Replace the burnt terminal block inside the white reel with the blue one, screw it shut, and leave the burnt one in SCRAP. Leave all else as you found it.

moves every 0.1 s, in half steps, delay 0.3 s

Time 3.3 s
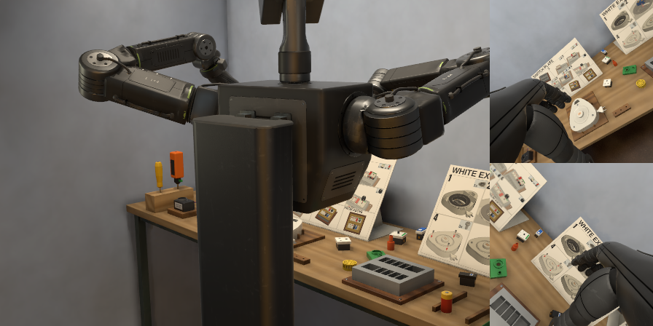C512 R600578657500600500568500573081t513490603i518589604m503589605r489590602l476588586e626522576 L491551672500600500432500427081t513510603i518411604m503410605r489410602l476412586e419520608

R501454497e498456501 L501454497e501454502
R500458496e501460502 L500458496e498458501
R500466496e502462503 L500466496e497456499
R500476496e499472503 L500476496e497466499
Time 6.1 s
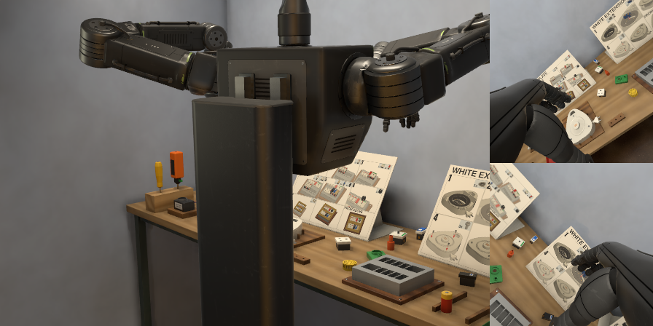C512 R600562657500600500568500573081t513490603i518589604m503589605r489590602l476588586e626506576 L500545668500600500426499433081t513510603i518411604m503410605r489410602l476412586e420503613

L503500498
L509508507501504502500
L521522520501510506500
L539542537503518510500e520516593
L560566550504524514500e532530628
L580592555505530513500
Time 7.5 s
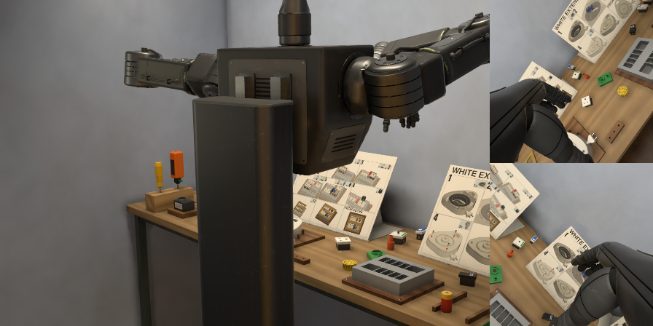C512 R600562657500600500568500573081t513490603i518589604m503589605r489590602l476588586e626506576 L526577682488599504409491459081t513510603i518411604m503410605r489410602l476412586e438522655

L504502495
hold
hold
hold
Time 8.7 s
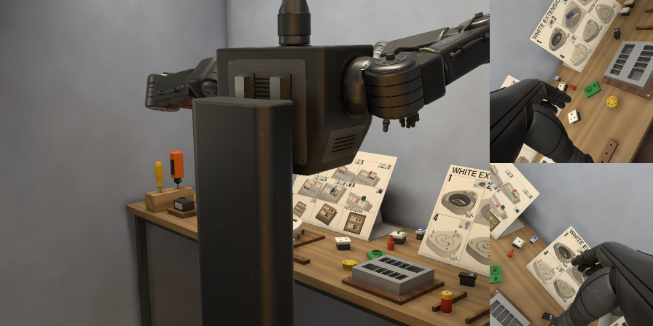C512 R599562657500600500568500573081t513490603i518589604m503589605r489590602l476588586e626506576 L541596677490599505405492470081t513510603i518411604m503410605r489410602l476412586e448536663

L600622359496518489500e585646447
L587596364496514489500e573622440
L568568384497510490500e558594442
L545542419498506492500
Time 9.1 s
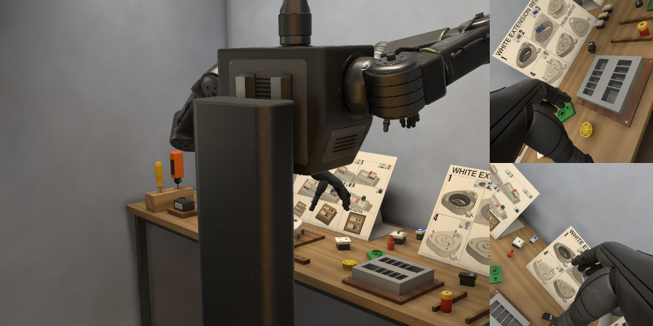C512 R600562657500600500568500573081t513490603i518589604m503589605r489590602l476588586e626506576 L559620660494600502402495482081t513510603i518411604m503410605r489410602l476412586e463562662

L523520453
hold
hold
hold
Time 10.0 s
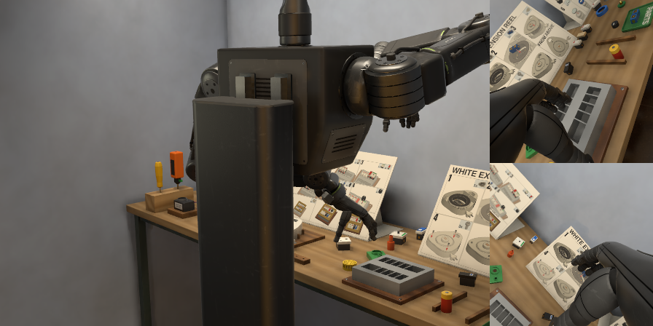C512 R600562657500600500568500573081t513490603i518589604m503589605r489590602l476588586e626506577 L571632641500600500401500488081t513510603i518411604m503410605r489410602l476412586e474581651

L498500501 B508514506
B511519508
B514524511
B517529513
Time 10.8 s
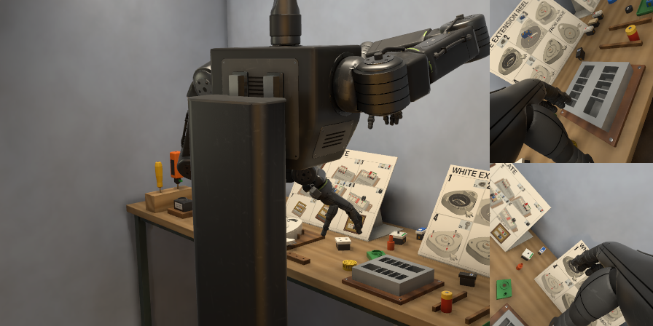C512 R591562674500600500565500576081t513490603i518589604m503589605r489590602l476588586e621506593 L563632657500600500401500484081t513510603i518411604m503410605r489410602l476412586e467581662

B528550522
B529553523
B531556524
B532559525
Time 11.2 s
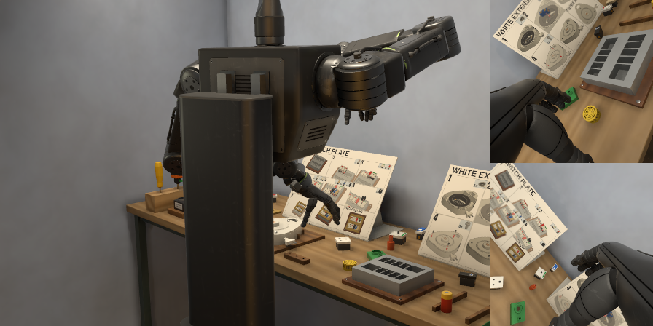C512 R580562695500600500562500579081t513490603i518589604m503589605r489590602l476588586e612506617 L552632676500600500402500479081t513510603i518411604m503410605r489410602l476412586e455581679

B534561526
B535563527
B536565528
B536566529
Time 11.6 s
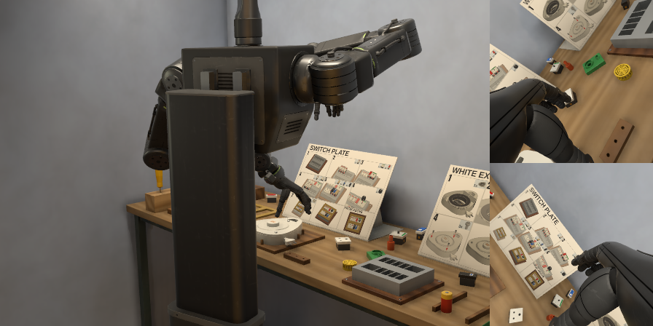C512 R558562728500600500555500583081t513490603i518589604m503589605r489590602l476588586e599506649 L532632708500600500404500471081t513510603i518411604m503410605r489410602l476412586e437581699

B536566529
B536566528
B537566528
B536566528
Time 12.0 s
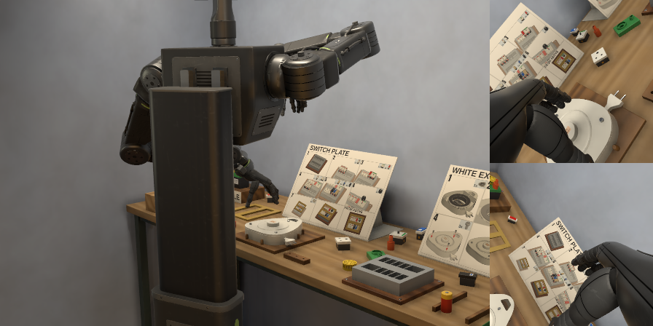C512 R533562761500600500548500588081t513490603i518589604m503589605r489590602l476588586e580506685 L509633739500600500407500463081t513510603i518411604m503410605r489410602l476412586e415581722

B536565528
B535564528
B534562527
B533560526
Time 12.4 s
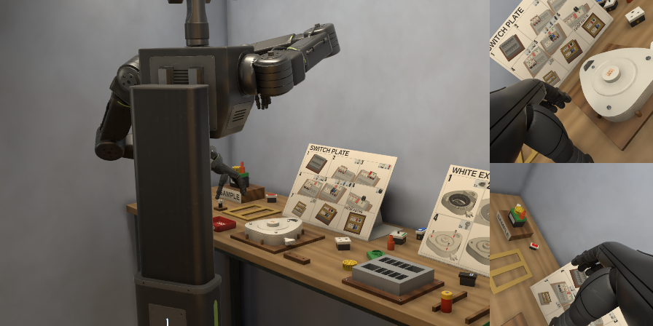C512 R505562792500600500541500591081t513490603i518589604m503589605r489590602l476588586e559506720 L483633767500600500410500456081t513510603i518411604m503410605r489410602l476412586e391581743

B532557524
B530554523
B528551522
B526547521
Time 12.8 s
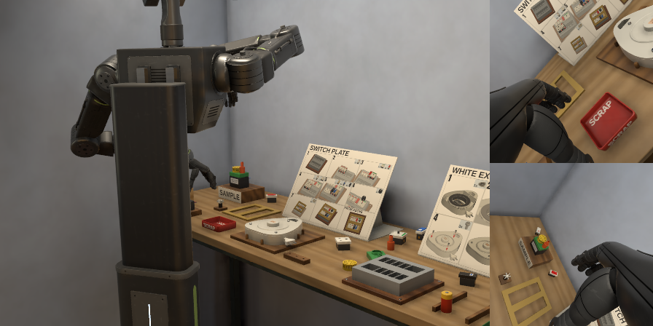C512 R476562819500600500533500594081t513490603i518589604m503589605r489590602l476588586e535506752 L456633792500600500414500449081t513510603i518411604m503410605r489410602l476412586e366581761

B524544519
B522540517
B520535515
B518530513
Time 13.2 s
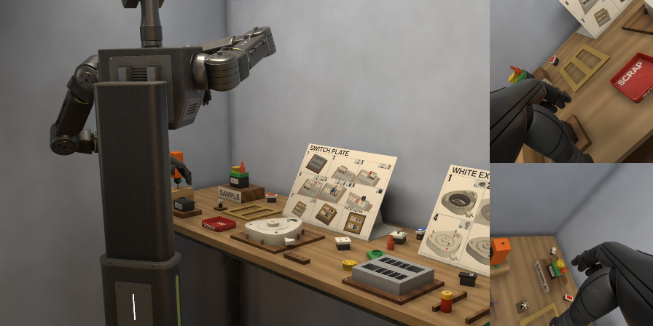C512 R451562838500600500527500596081t513490603i518589604m503589605r489590602l476588586e514506776 L433633811500600500418500443081t513510603i518411604m503410605r489410602l476412586e345581774

B515526511
B512521509
B509516507
B506511505
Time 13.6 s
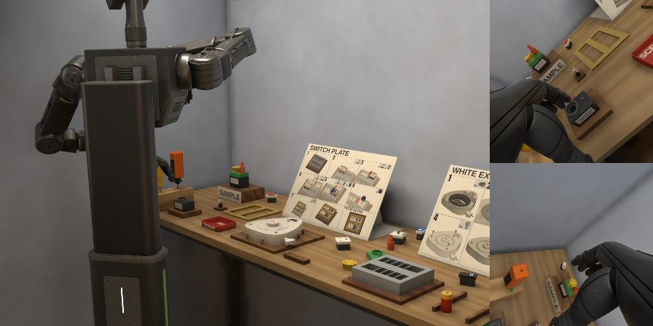C512 R435562850500600500523500597081t513490603i518589604m503589605r489590602l476588586e499506792 L418633821500600500420500440081t513510603i518411604m503410605r489410602l476412586e330581782

B504506503
hold
hold
hold
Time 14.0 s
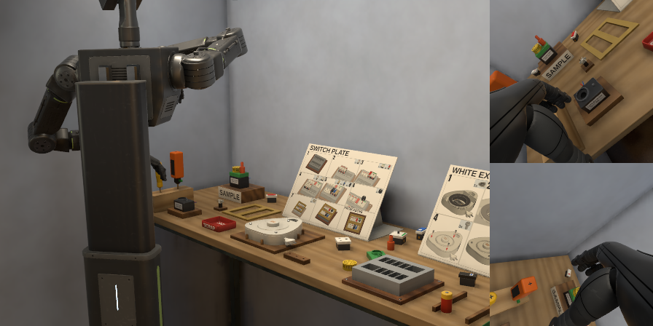C512 R427562856500600500521500598081t513490603i518589604m503589605r489590602l476588586e491506800 L410633827500600500421500438081t513510603i518411604m503410605r489410602l476412586e322581786

hold
hold
hold
R498502497498500504500
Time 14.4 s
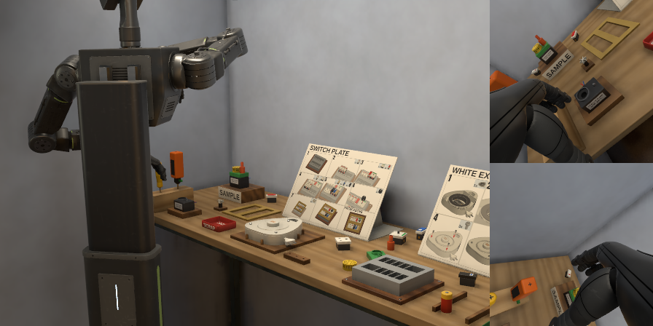C512 R427562856500600500521500598081t513490603i518589604m503589605r489590602l476588586e490506801 L410632827500600500421500438081t513510603i518411604m503410605r489410602l476412586e322581787

R494506490493502509500
R481514481486506520500e501508502
R466522471476510533500e499510503
R449528461465516547500e500518504
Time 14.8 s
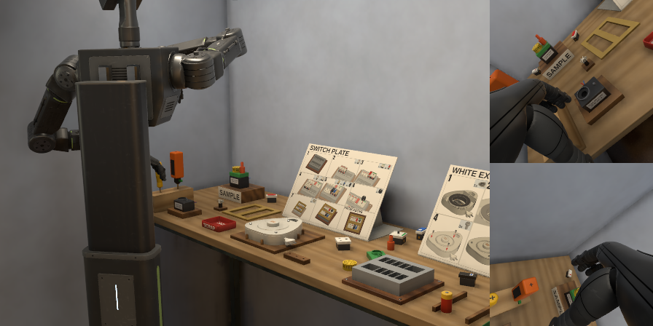C512 R426562856499600499521501598081t513490603i518589604m503589605r489590602l476588586e490506801 L410633828500600500421500438081t513510603i518411604m503410605r489410602l476412586e322581787

R435528453456522559500e503524505
R420520448446530570500e503528505
R408506443437540582500e501532506
R398486447428550590500e506542506
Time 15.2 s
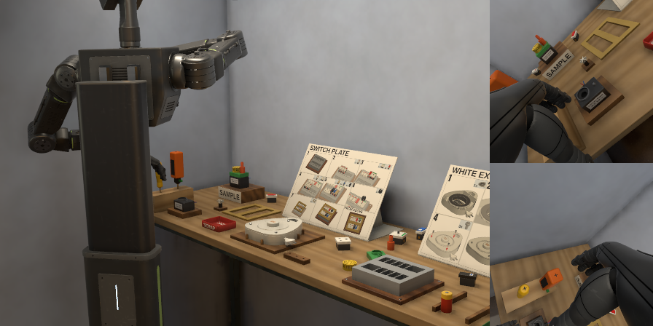C512 R418566851478596485525521595081t513490603i518589604m503590605r489590602l476588586e490508801 L410632828500600500421500438081t513510603i518411604m503410605r489410602l476412586e322581787

R394460459418560596500e508548505
R397438476406570600500e501548506
R406418503394578603500e502548503
R423406532385586604500e502552503
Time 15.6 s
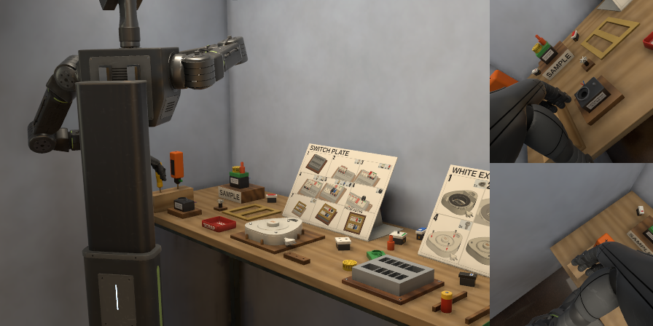C512 R401566841432565465525565572081t513490603i518589604m503590605r489590602l476588586e491513802 L410632828500600500421500438081t513510603i518411604m503410605r489410602l476412586e322581787

R448402566376592600500e502556503
R480414598366596596500e503558501
R510438627360598593500e497552502
R541474643355600589500e497550499
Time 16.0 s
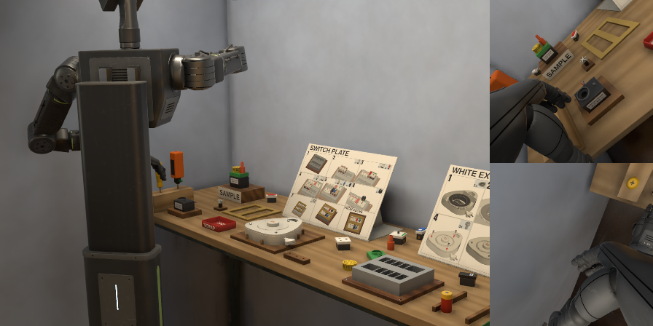C512 R385552842402503481499598520081t513490603i518589604m503590605r489590602l476588586e491520803 L410632828500600500421500438081t513510603i518411604m503410605r489410602l476412586e321582787

R567514651353600581500e496548498
R588554643351600575500e496544498
R599592623353596569500e493538500
R604620592355594566500e495534499
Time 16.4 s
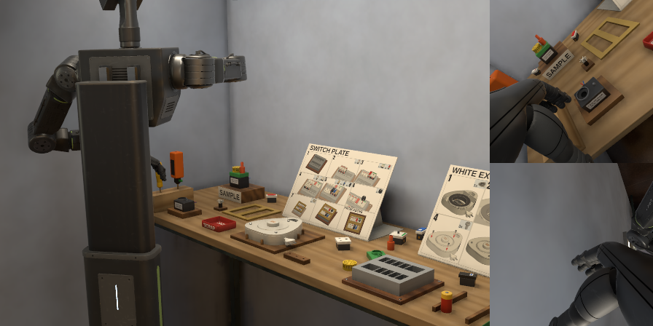C512 R384539864423464553441572463081t513490603i518589604m503590605r489590602l476588586e490528803 L410633827500600500421500438081t513510603i518411604m503410605r489410602l476412586e322581787

R600638559358590559500e493528500
R592648524363584552500e493528497
R581646496372578547500e493526497
R571634471381572539500e493518500
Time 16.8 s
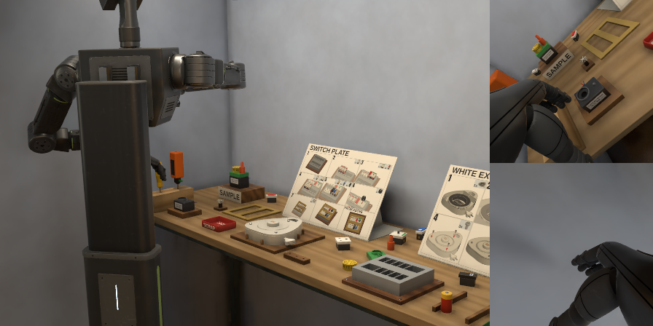C512 R404557890481522596402498482081t513490603i518589604m503590605r489590602l476588586e489535803 L410632828500600500421500438081t513510603i518411604m503410605r489410602l476412586e321581787

R560618457391564532500e495512499
R550598447404556527500e496508500
R539578444419548520500e496508500
R529558448434540514500e496506500
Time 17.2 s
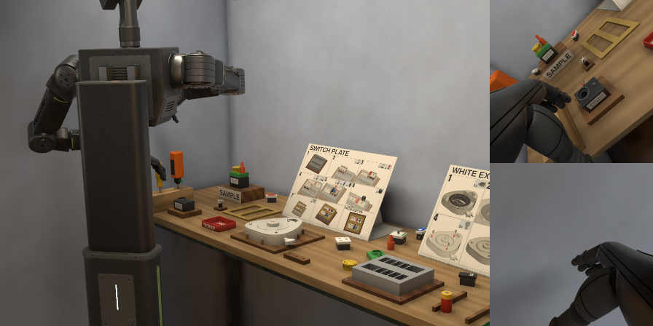C512 R417581890503577564408477532081t513490603i518589604m503590605r489590602l476588586e489539803 L410632828500600500421500438081t513510603i518411604m503410605r489410602l476412586e322581787

R521540457448530510500e494506501
R512524469465520507500e494504501
R508512481
R504504491492504502500
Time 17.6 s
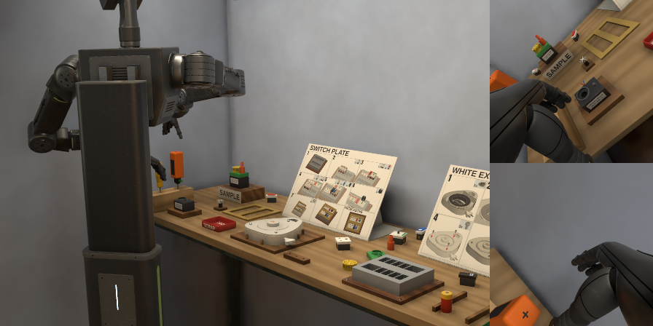C512 R425598879502599512428493569081t513490603i518589604m503590605r489590602l476588586e489541802 L410632828500600500421500438081t513510603i518411604m503410605r489410602l476412586e322581787

hold
hold
hold
hold
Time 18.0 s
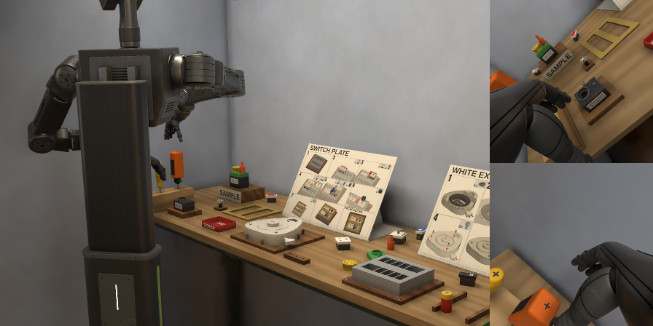C512 R426600875500600500432500574081t513490603i518589604m503590605r489590602l476588586e489541802 L410632828500600500421500438081t513510603i518411604m503410605r489410602l476412586e321581787

hold
R501498495
R501496495
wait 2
R502498496
hold
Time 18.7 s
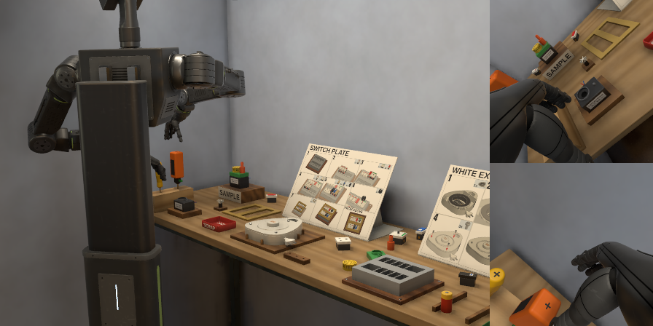C512 R426600875500600500432500574081t513490603i518589604m503590605r489590602l476588586e489541802 L410632828500600500421500438081t513510603i518411604m503410605r489410602l476412586e321581787

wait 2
Li501500500r500507501l500501501
Lm501500500r500532497l501517506
Li502500500m502500500r501553476l505544499
Lr502547460l506553476
Lr502525458l504537460
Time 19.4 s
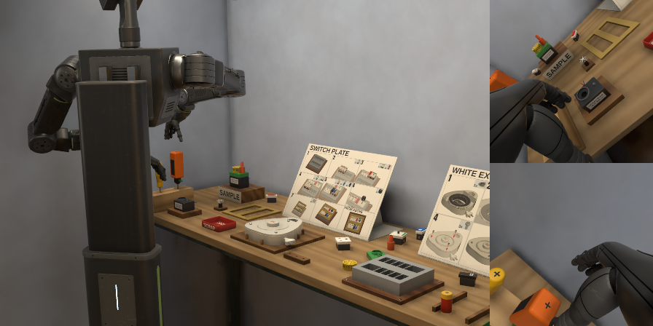C512 R426600875500600500432500574081t513490603i518589604m503590605r489590602l476588586e489541802 L410632828500600500421500438081t513510603i518411604m503410605r490414603l476413586e321581787

Lr501505475l501513466
Ll500499485
Lr500500496l501499495
R502508496500502500500t500505501i500495501m500494500r500494500l500496502 Lr500500498
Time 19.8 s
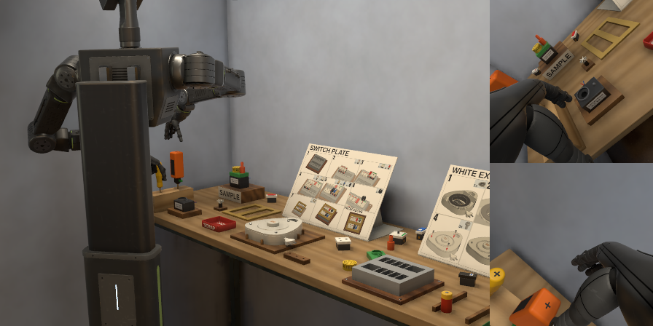C512 R426600875500600500432500574081t513490603i518589604m503590605r489590602l476588586e489541802 L410632828500600500421500438081t513511603i520411604m505410605r491467562l482469560e321581787

R504528495500504500500t500510501i500489501m500489500r500489500l500492504
R506552494500506500500t500510503i500494502m500496501r500494500l500496502 Ll500500499
R506570494500506500500t500502500i500499500m500499500r500499500l500502499
R506582494t500502500i500498500m500497500r500498500l500501500
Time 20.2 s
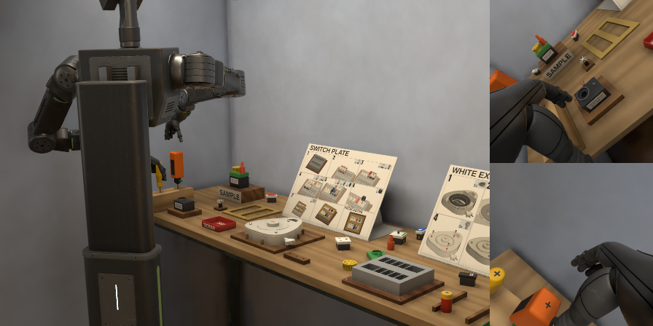C512 R426601875500600500433500574081t513492604i518586605m503587605r490587602l476586587e489541802 L410632828500600500421500438081t513511603i520411604m505410605r492466556l482467551e321581787

R504586495t500511500i500493500l500497502
R502580496502502499500t501526500i500488500m500492500e468542493
R500568496t500499500i500506498m500499500l500499500e469534495
R502548496t500492499l501499500
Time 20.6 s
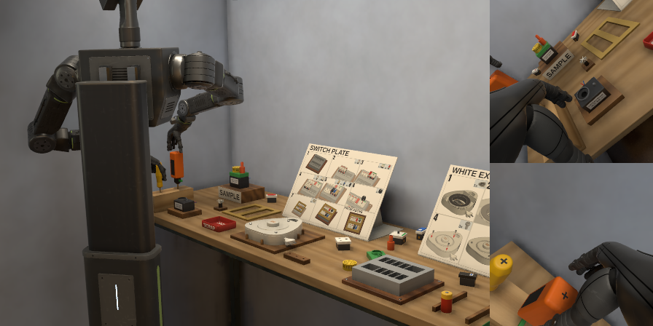C512 R427613875500600499435500576068t513499605i517578607m503581605r490581602l476584588e487547801 L410632828500600500421500438081t513511603i520411604m505410605r492466555l482467550e321581787

Ri500507498
R502508496t500503500m500498500
Rt501519499i500492501m500494500
Rt500502500i500498500m500495500r500495500l500488502
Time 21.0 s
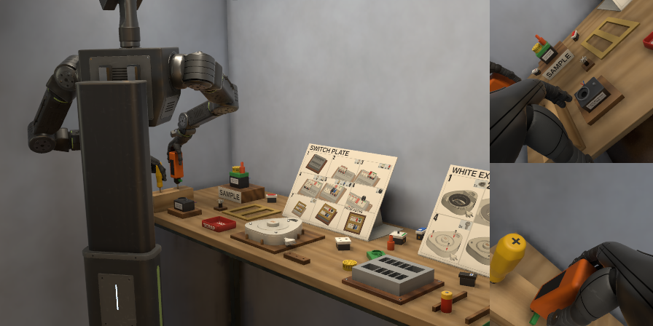C512 R427624875500600500435500576063t513504605i517580606m503578605r490580602l477581589e483554800 L410633828500600500421500438081t513511603i520411604m505410605r492466555l482467550e322581787

Rt500499499i500498500m500495500
Rt499499499i500500499m500495500r500495500l500490502
Rt500501499i500498499m500495499r500495500l500493501
Rt500503500i500498500m500495500r500495500l500494500
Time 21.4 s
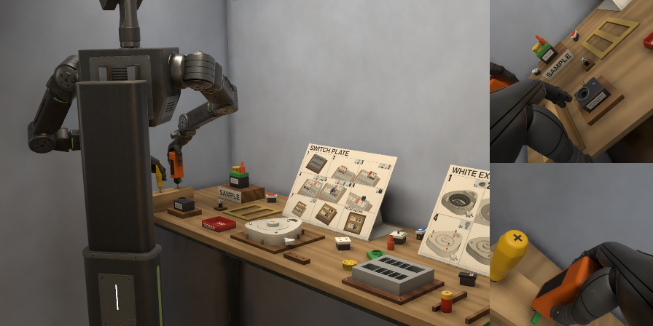C512 R427625875500600500435500576051t513511605i517575606m503574605r490577602l477574591e482554800 L410632828500600500421500438081t513511603i520411604m505410605r492466555l482467550e321581787

Rt500504500i500496500m500495500r500495500
Ri500495500m500495500r500495500l500496500
Rt500504500i500496500m500495500r500495500l500495500
Rt500504500i500496500m500501500r500495500l500495500
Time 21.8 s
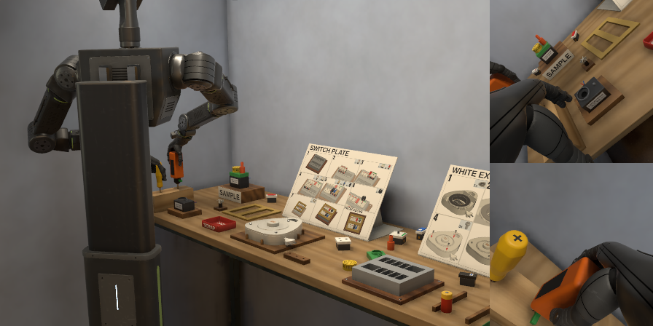C512 R427625875500600500435500576047t513511604i517574605m503568605r490571602l477564592e482554800 L410632828500600500421500438081t513511603i520411604m505410605r492466555l482467550e321581787

Rt500499500i500495500m500501500r500495500l500495500
Ri500495500r500495500l500495500
Ri500495500r500500499l500495500
Ri500495500r500501500l500495500
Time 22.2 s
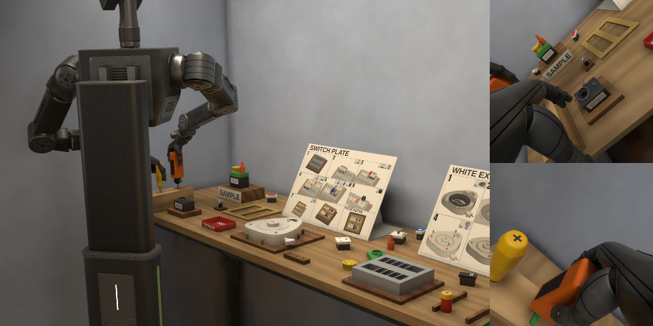C512 R427625875500600500435500576041t513514605i517569605m503566606r490566602l477559592e482554800 L410632828500600500421500438081t513511603i520411604m505410605r492466555l482467550e321581787

Ri500497500l500495500
Rt501514498i500494499m500496499r500499500l500508500
Rt502527493i500488497m500493498r500497500
Rt503536488i500482495m500490497r500495499
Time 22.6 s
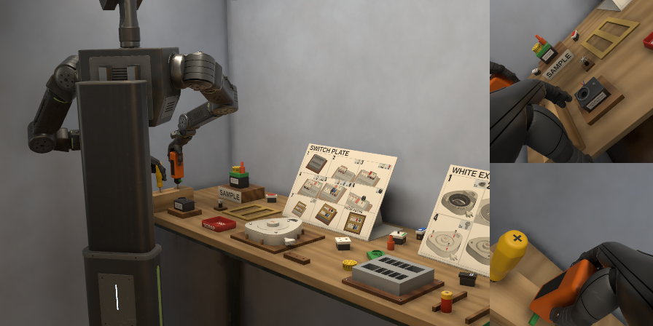C512 R427625875500600500435500576041t513511605i517564606m503567605r489565602l477553592e482554800 L410632828500600500421500438081t513511603i520411604m505410605r492466555l482467550e321581787

Rt503533489
R501496497t502533489i499479495m500490498r500495499l500499500
R501484497
R501468497r501495499
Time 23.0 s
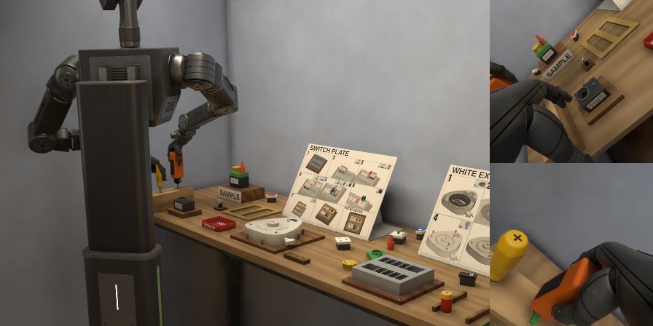C512 R427625875500600500435500576036t513516604i518564605m503565605r489564602l477561592e482554800 L410632828500600500421500438081t513511603i520411604m505410605r492466555l482467550e321581787

R501446497
R502430496
R501418495
R502416496
R500426496e516460507
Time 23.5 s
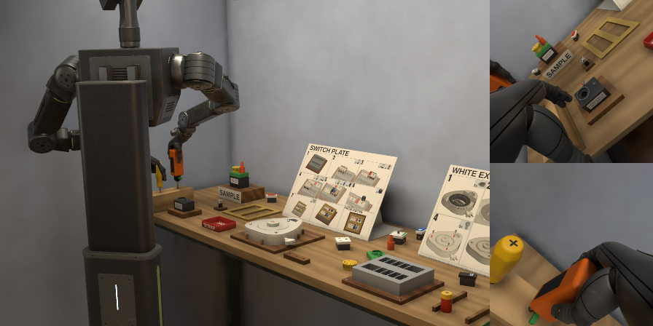C512 R427621875500600500435500576036t513515604i517564605m503564605r489564602l477560592e484552801 L410633828500600500421500438081t513511603i520411604m505410605r492466555l482467550e321581787

R501442497e510466505
R500464496
R501480497
hold
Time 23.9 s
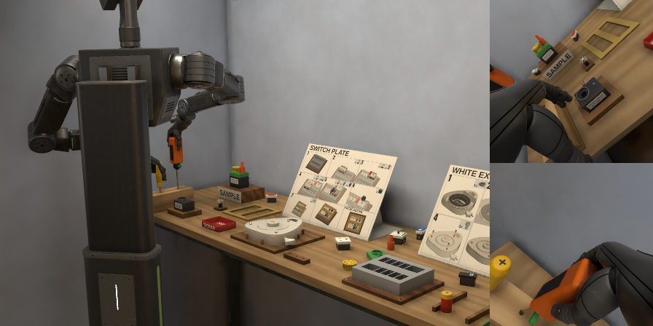C512 R427608875500600500435500576036t513515604i517564605m503564605r490564602l477559592e488545801 L410632828500600500421500438081t513511603i520411604m505410605r492466555l482467550e321581787

hold
hold
R501478495
R502458492
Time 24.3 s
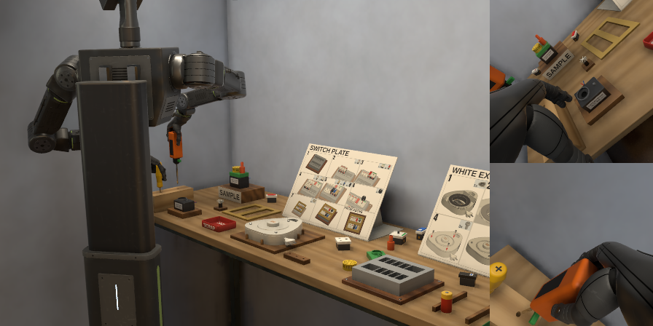C512 R427604875500600500435500576036t513515604i517564605m503564605r490564602l477559592e489542802 L410633828500600500421500438081t513511603i520411604m505410605r492466555l482467550e321581787

R506434483
R511422468500502500500
R514420454498504501500
R518428445e552452483
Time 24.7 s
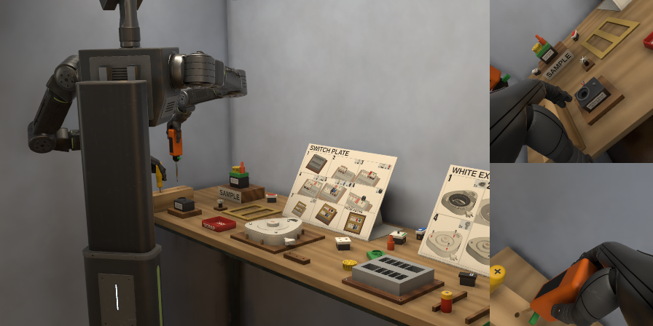C512 R427600874500600500435500576036t513515604i517564605m503564605r490564602l477559592e490541802 L410633828500600500421500438081t513511603i520411604m505410605r492466555l482467550e321581787

R518444448497504499500e544462483
R515458456e535472484
R509476472e518486491
Rt501533488
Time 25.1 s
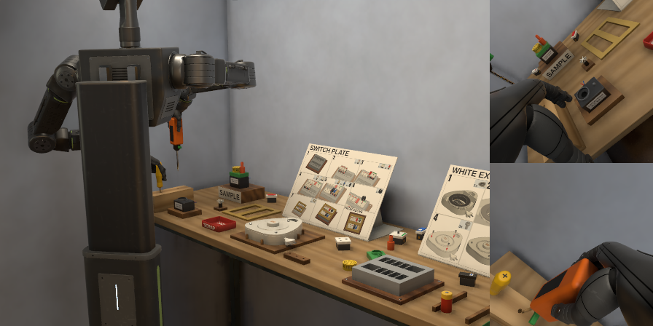C512 R429588867500600500437500578036t513515604i517564605m503564605r490564602l477559592e498534800 L410632828500600500421500438081t513511603i520411604m505410605r492466555l482467550e321581787

hold
hold
hold
hold
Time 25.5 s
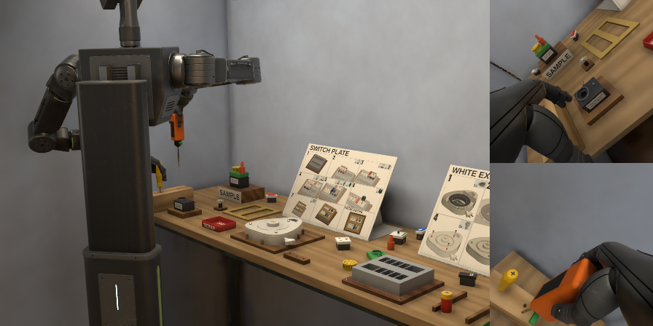C512 R430584863500600499438501578036t513515604i517564605m503564605r490564602l477559592e503530798 L410633828500600500421500438081t513511603i520411604m505410605r492466555l482467550e322581786

B498499498
B491494491
B482488482
B472482473
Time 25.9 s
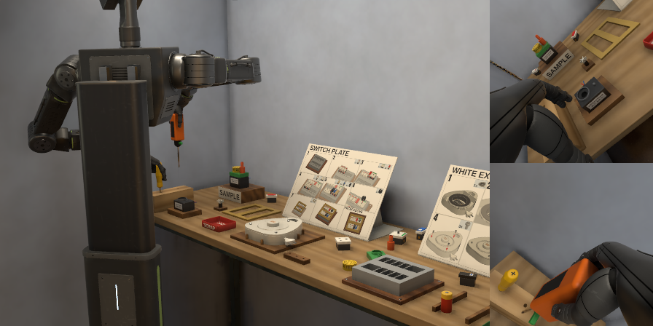C512 R430584863500600499438501578036t513515604i517564605m503564605r490564602l477559592e503530798 L410632828500600500421500438081t513511603i520411604m505410605r492466555l482467550e321581787

B463477465
B456473457
B450469451
B445467447
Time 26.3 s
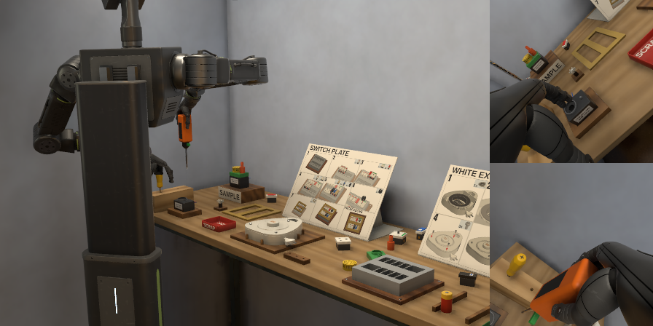C512 R439584856500600498441501581036t513515604i517564605m503564605r490564602l477559592e509530785 L417633821500600500418500442081t513511603i520411604m505410605r492466555l482467550e327581783

B442466445
B442466444
B443466445
Rt500533488m501490497 B446467448
